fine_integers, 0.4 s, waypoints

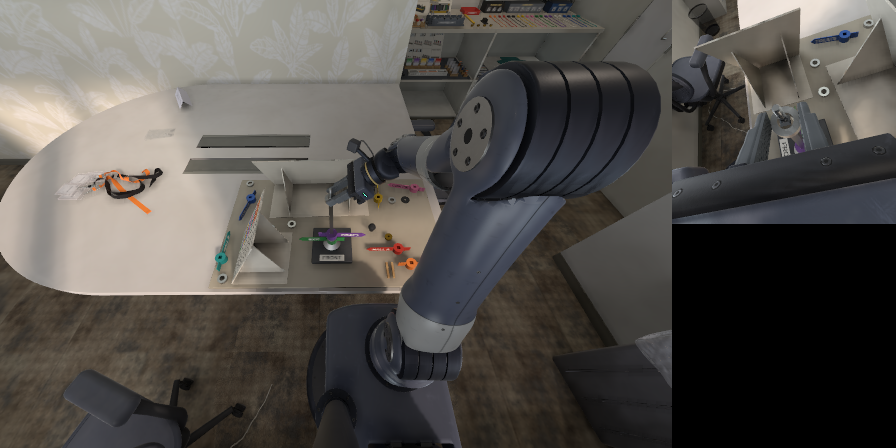R 423 165 304, 0 77 -64, 100 0 0, 32. Base. Head 0 56. Camera 12 153 778, 56 0 -83, 0 -100 0
42315,16484,30386,-17015,-16997,-7886,3221,0,0,0,-15,9791

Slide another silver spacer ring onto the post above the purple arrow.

42273,16519,29364,-17025,-16993,-7886,29,3,-10,0,-13,9791
